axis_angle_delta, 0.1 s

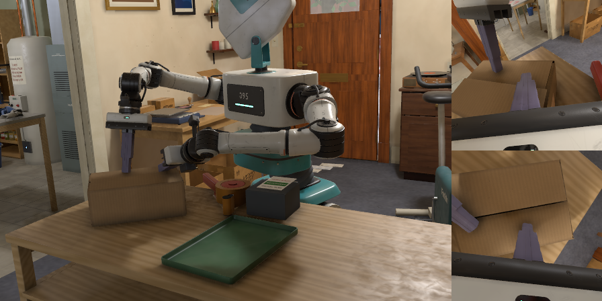R 577 -31 120, 24 15 -96, 73 -68 7, 0. L 493 46 120, 6 -90 -42, -99 0 -15, 0. Base. Camera 1144 1340 517, -55 -80 -24, -82 57 -6

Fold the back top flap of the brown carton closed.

right position: -0.4 -0.7 -0.6; rotation: -0.34 0.23 -0.91 2.7
left position: 0.4 0.4 -1.0; rotation: 0.41 0.01 -0.91 2.7
base: 0.0 0.0 0.0
